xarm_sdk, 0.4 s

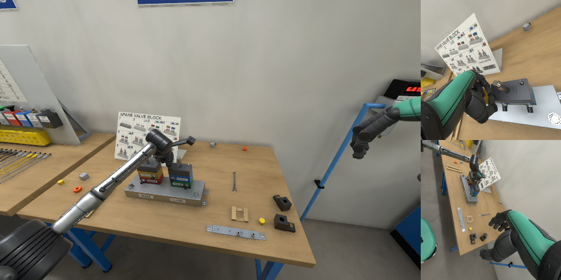R 269 -330 445, -1 0 -100, 87 50 -1, 62, tips 15 8 124, 21 85 125, 4 85 125, -13 85 122, -28 88 109. L 620 105 164, -1 0 -100, -98 -18 1, 0, tips 18 -36 106, 19 -57 108, 7 -44 70, -9 -41 62, -21 -40 56. Base. Camera 114 -10 601, 85 -10 -52, -11 -99 1
right.set_servo_cartesian([268.7, -330.3, 444.8, -179.7, -0.3, 120.0])
right.set_gripper_position(547)
right.move_thumb(14.8, 8.3, 124.5)
right.move_index(21.4, 85.0, 125.4)
right.move_middle(4.0, 85.1, 125.2)
right.move_ring(-12.5, 85.5, 121.7)
right.move_little(-27.9, 87.7, 109.4)
left.set_servo_cartesian([619.8, 105.4, 164.0, 179.2, 0.2, -79.3])
left.set_gripper_position(0)
left.move_thumb(18.5, -36.1, 105.6)
left.move_index(18.8, -56.7, 107.8)
left.move_middle(6.7, -43.9, 70.4)
left.move_ring(-9.5, -40.5, 62.5)
left.move_little(-20.8, -39.6, 56.1)
base.move(0.0, 0.0, 0.0)

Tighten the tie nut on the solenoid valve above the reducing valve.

right.set_servo_cartesian([268.9, -330.9, 444.7, -179.7, -0.3, 120.0])
right.set_gripper_position(550)
right.move_thumb(14.7, 8.4, 124.5)
right.move_index(21.4, 85.3, 125.4)
right.move_middle(4.0, 85.3, 125.2)
right.move_ring(-12.5, 85.6, 121.7)
left.set_servo_cartesian([621.0, 103.5, 164.0, 179.1, -0.2, -121.8])
left.set_gripper_position(5)
left.move_thumb(18.4, -46.8, 99.8)
left.move_index(21.4, -43.7, 100.0)
left.move_middle(6.8, -43.9, 65.4)
left.move_ring(-10.0, -41.0, 58.2)
left.move_little(-20.8, -39.9, 53.3)
base.move(-0.1, -0.2, 0.0)
